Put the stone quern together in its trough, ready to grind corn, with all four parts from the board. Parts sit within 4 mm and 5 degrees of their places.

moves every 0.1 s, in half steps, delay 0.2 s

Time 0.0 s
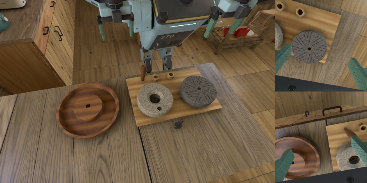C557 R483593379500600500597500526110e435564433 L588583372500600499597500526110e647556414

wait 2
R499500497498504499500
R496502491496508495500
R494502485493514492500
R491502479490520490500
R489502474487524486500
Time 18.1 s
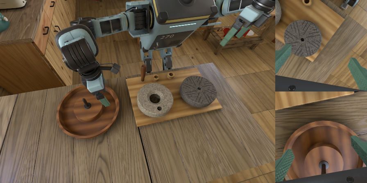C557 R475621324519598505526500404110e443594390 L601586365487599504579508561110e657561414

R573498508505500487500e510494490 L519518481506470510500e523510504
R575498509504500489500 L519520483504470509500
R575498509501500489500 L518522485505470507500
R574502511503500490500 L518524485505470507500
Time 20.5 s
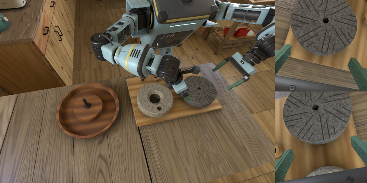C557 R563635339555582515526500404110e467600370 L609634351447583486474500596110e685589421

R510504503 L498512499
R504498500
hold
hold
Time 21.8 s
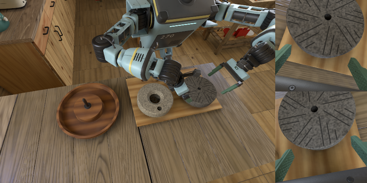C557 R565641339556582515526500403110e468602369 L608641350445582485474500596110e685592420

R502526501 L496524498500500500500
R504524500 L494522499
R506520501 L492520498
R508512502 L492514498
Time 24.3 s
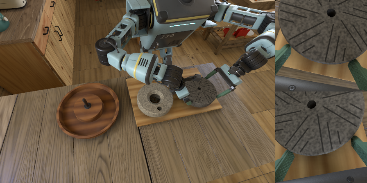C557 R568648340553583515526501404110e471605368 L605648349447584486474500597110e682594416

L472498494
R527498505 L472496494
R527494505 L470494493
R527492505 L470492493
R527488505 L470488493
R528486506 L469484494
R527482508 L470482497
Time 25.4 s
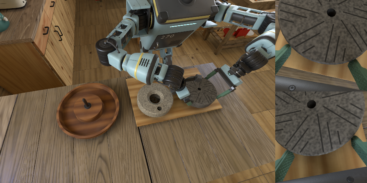C557 R568648339552584515526501404110e471604368 L605648349449585487474500597110e682593416

hold
hold
R531482510
L467480498
L467480498
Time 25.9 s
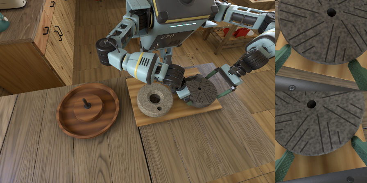C557 R568647339552584515526501404110e472604368 L605647349449585487474500597110e682593416

hold
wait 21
R530478512 L467476498
R530474512 L467472498
R530466512 L467464498
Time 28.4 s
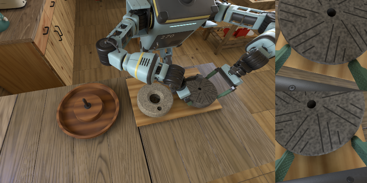C557 R568647339551584515526502404110e472603368 L605647348449585487474499597110e681593416

R530458512 L466456500
R530450512 L467448498
R530442512 L467440498
R526436512 L464434499
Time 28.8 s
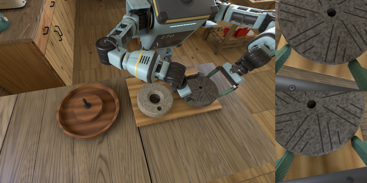C557 R568641339551584515526502404110e472602368 L605642348449585487474499597110e681591416

R521434511 L458432498
R513436509 L452434496
R505438507 L445436493
R497442505 L440438493
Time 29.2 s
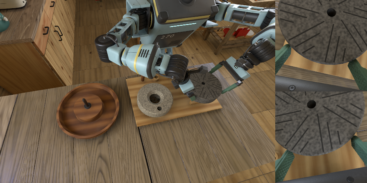C557 R566631339551584515526501404110e471598368 L602632348449585487474499597110e680587416

R489448503 L435444494
R483454502 L433450493
R477460501 L431458492
R473464499 L431462492
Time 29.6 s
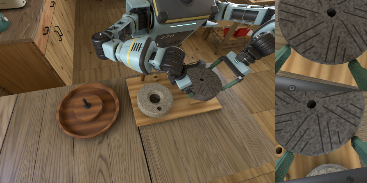C557 R559625337552584515526501404110e467596370 L596625347449585487474500597110e674583413

R469468499 L431466492
R467470498 L434468491
R465472497 L434470491
R465476497 L439472492
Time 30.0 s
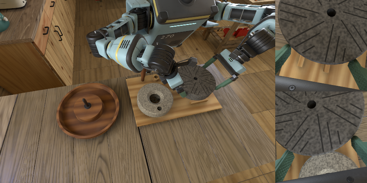C557 R549621335553583516526501404110e462596373 L586622345448584487474499597110e667581409

R463478496 L440474493
R466480495 L448476495
R474482497 L457478495
R482486499 L465482497
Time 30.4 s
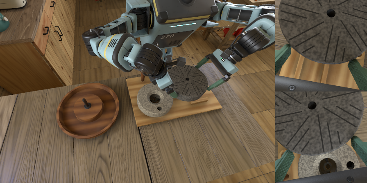C557 R539620333553583515526501403110e457597376 L576620343447584486474500597110e660580405

R490488501 L471482498
L486500497
hold
hold
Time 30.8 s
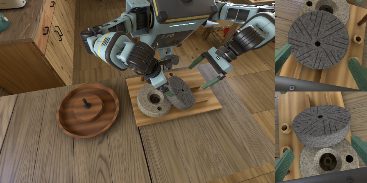C557 R536618333556582515526500403110e455598378 L570618342445582485474500597110e656580404

hold
hold
hold
R498502499 L503502499
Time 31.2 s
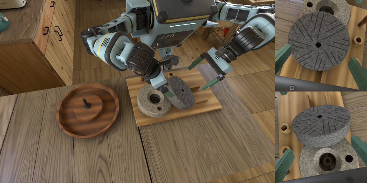C557 R536618333556581515526500403110e455598378 L570618342445582485474500597110e656580404

R498504499 L506508501499500502500
R500510500500502500500 L514516503500500504500
R502514501502502501500 L520522502499500506500
R502518501504502502500 L524528502498500508500
R502520501504504502500 L524532502497500510500
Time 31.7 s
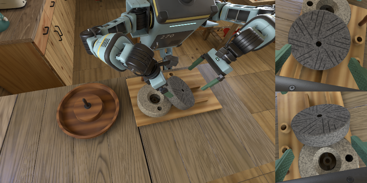C557 R536620333556581515525501403110e455599378 L572621342443581485474500597110e660583404

R500522500 L522538501497500510500
R500522500502504501500 L520540502497500510500
R500520500502504501500 L515540501497500510500
R502520501502504501500 L512540502498500512500
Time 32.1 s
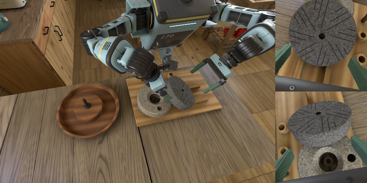C557 R536624333555582515523503403110e454600378 L577628342438576483474501597110e667590406

R504520502502502501500 L508542502498502512500
R506522501 L504544500499502511500
R506520501 L502544501501504510500
R508518502 L502544501503506511500
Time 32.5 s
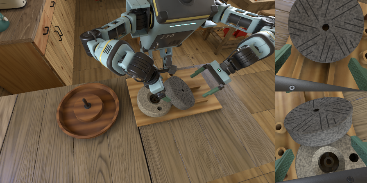C557 R537629333555582515520504402110e454602378 L579638343431570482475500597110e672599408

R508514502 L503540499502506508500
R510512503 L503532499501504507500
R508510502 L502524501502502505500
R504506500 L499516502
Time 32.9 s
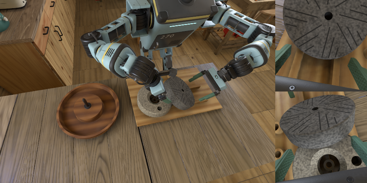C557 R539632334555582515520504402110e454603378 L580646343426566486478497598110e673608408

R503502499 L499506502
L499502502
hold
hold
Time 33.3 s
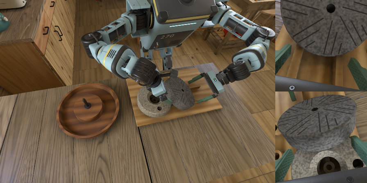C557 R540633334555582515520504402110e454604378 L580649343425565487479496598110e673610408

hold
R500500500 L498502499
R502502501 L498506499
L498508499
R504502500 L500510500
R504502500 L500512500
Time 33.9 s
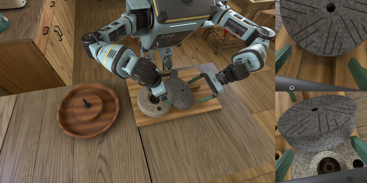C557 R540634334555582515520504402110e455604378 L580650343425565487479496598110e673611408

R504504500 L498512499e498502499
R504504500 L496510500
R504502502 L496508500
R504502502 L494506499
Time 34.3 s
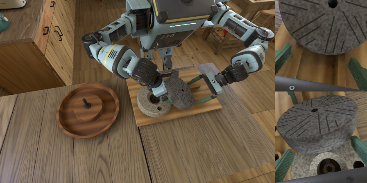C557 R541634334555582515520504402110e455604377 L579652343425565486479496598110e673611408

R504502500 L492506498
R504502500 L492504498
R504502500 L493502496
R504502502 L491500495
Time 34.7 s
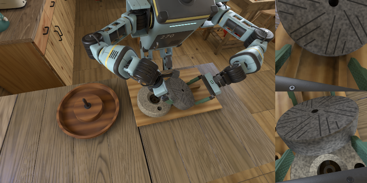C557 R542635334555582515521504402110e455604377 L578654343425565487479496598110e671612407

R504502502 L490502497
R504504500 L492502498
L494500499
hold
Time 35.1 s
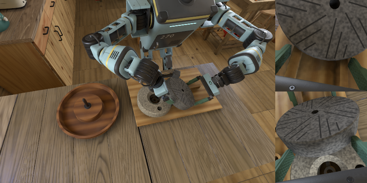C557 R542635334555582515521504402110e456604377 L576654342425565487479496598110e670612406

R504504502
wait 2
L500500500
hold
R506502501
R508502502
R508500502
R510498503
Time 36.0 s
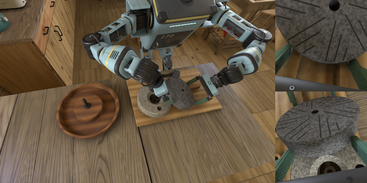C557 R542635334555582515520504402110e456604377 L575654342425565486479496598110e669612406

R510498503
R510498503
R511500501
R512500502
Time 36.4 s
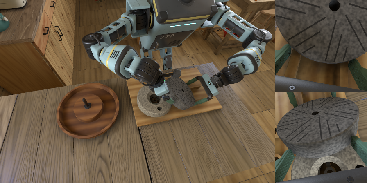C557 R543634335555582515520504402110e456604377 L575654342425565486479496598110e669612406

hold
hold
R510502503
hold
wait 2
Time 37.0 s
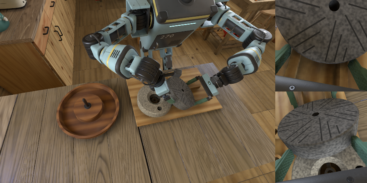C557 R543633335555582515520504402110e456604376 L575654342425565486479496598110e669612406

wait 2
L500498500
L498498499
L498496499
L498496499
L498496499
L498498499
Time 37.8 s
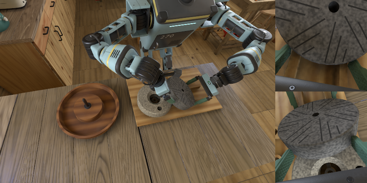C557 R543633335555582515520504402110e456604376 L575653342425565486479496598110e669612405

L496498498
L496496500
L496496500499502502500
L496494500
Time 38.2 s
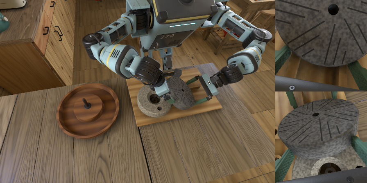C557 R543633335555582515520504402110e456604376 L574653342425565486479496598110e669611405

L494494499
L492492498
hold
R500500500500500500500 L500500500500500500500
L500500500499500502500
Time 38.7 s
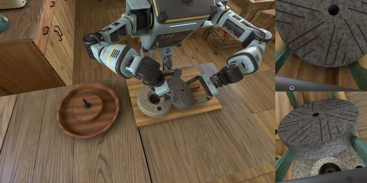C557 R543633335555582515520504402110e456604376 L574653342425565487479496598110e668611405

hold
hold
hold
hold
